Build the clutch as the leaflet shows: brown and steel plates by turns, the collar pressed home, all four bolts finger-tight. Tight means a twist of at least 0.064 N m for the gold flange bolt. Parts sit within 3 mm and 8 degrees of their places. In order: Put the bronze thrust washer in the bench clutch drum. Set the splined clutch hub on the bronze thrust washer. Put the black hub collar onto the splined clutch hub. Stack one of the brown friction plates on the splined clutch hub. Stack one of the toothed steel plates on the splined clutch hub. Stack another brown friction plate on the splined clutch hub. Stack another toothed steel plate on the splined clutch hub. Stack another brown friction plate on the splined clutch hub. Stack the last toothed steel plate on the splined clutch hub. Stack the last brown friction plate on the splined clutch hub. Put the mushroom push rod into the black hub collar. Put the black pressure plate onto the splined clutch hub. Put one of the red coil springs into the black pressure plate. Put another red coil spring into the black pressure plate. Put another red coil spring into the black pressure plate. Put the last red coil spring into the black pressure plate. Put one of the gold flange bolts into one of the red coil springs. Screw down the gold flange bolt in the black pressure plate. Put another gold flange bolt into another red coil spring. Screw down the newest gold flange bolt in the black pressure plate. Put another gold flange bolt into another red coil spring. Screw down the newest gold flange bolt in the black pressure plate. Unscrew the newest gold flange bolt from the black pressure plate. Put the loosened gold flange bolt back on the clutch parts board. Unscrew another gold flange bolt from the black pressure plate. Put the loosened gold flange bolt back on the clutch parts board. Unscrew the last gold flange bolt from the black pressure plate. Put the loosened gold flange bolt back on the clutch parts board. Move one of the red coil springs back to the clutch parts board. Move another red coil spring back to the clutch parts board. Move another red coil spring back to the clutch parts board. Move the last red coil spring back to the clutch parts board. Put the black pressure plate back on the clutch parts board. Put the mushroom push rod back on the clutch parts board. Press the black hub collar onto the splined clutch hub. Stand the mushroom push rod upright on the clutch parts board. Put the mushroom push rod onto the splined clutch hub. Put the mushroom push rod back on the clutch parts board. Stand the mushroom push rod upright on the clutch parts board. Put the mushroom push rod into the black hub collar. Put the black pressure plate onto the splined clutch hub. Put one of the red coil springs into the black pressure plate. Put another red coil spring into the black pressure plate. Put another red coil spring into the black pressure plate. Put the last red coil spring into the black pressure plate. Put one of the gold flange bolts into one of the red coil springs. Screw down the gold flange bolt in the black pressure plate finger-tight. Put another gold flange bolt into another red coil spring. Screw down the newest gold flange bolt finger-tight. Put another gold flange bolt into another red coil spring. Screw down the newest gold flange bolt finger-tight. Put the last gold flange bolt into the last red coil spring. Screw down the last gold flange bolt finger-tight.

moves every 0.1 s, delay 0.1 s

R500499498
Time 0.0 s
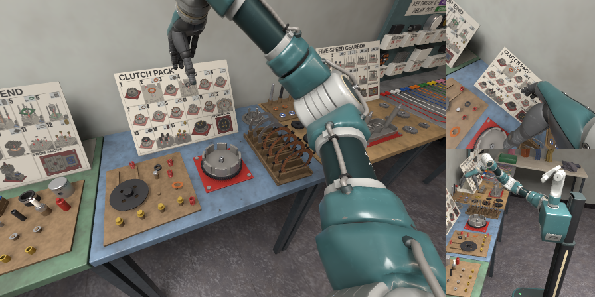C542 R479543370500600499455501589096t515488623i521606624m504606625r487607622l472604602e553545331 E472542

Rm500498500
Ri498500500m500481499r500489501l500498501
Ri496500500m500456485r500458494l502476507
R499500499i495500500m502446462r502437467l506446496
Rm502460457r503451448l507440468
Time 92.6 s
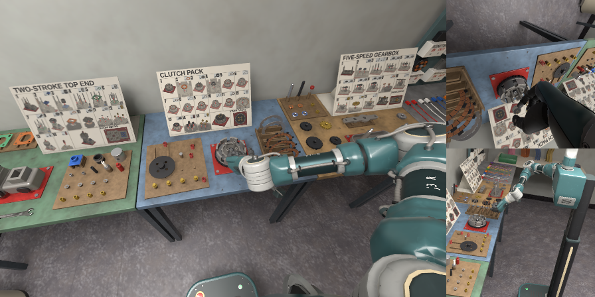C553 R526639349534533588430571501008t515530624i515563626m506543575r490540566l479540559e599573299 E489553

R514495505501523517500
R514495506501523517500
R515495506500523516500
R515495506500523516500
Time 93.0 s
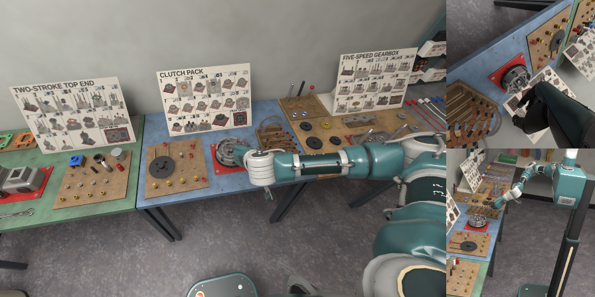C553 R532638351551542575420554525008t515530624i515563626m506543575r490540566l479540559e601575296 E489553

R515495506501524517500
R515496506501524517500e506498495
R516495506500523517500
R516494506500523517500
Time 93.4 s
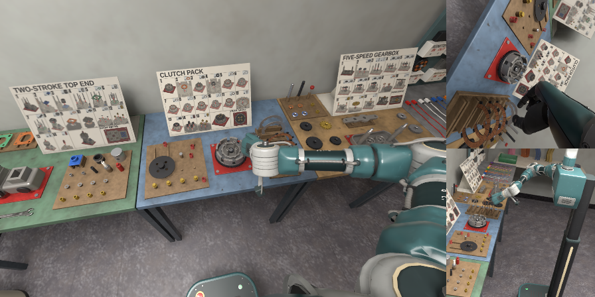C553 R541637354563558552424531557008t515530624i515563626m506543575r490540566l479540559e604575293 E489553

R517495506500523516500
R516495506500523516500
R516496506501523517500
R517497506501523517500
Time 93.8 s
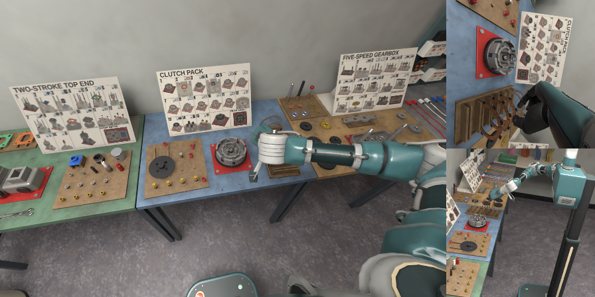C553 R548635356561574530443514581008t515530624i515563626m506543575r490540566l479540559e606574290 E489553

R517499505500523517500
R515500505500523517500
R514505504500524516500
R512509503500522515500e502499497
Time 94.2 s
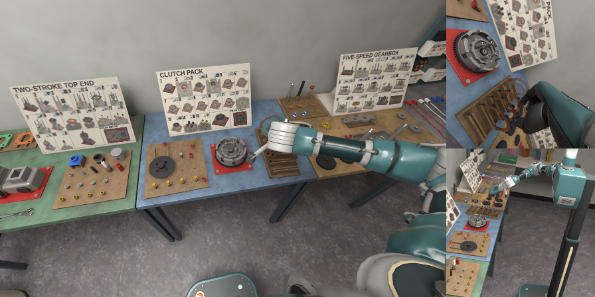C553 R555636358547588511473502596008t515530624i515563626m506543575r490540566l479540559e608574287 E489553

R507506501500513510500
hold
R499499499500501500500
R498499499
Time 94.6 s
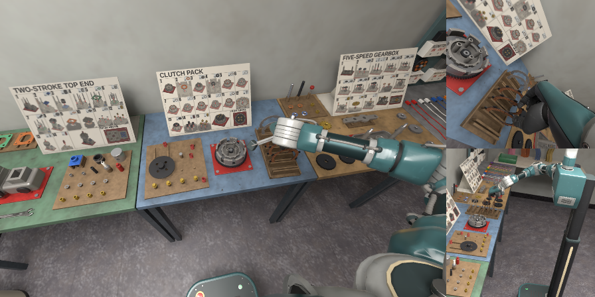C553 R557639358538593504489500599008t515530624i515563626m506543575r490540566l479540559e609574286 E489553

hold
R500501499
R504511500
R508521501499500500500
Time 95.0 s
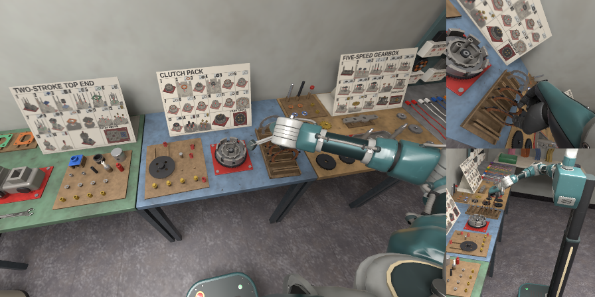C553 R558640359538592504489500599008t515530624i515563626m506543575r490540566l479540559e609574286 E489553

R508521501
R506515500
R502508498
hold
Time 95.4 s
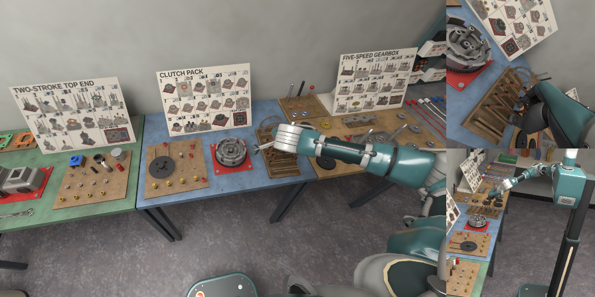C553 R561648359538593503489501599008t515530624i515563626m506543575r490540566l479540559e608576285 E489553

R499499499
hold
Rt500503500i501496500
Rt500505500i501494500
Ri501494500
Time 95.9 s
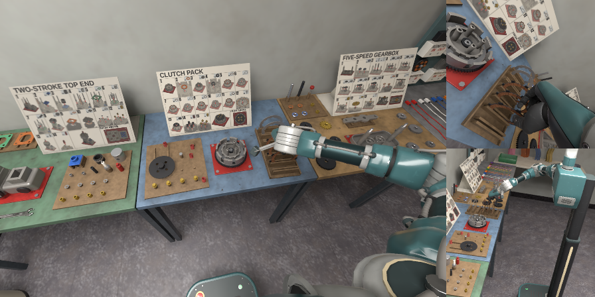C553 R561648359538593503489501599004t515533624i516560626m506543575r490540566l479540559e608576285 E489553

Rt500504500i501494500
Rt500504500i501494500
Rt500504500i501494499
Rt500504500i500496499
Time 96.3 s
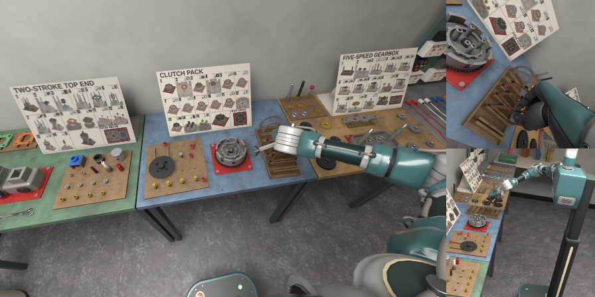C553 R561648359538593503489501599000t515537624i517553626m506543575r490540566l479540559e608576285 E489553

Rt500501499
Rt500505498i500494498m500500499r500500499
Rt501508497i502489496m500500497r500500497l500500497
Ri502490497
R499497499m500500497r500500497
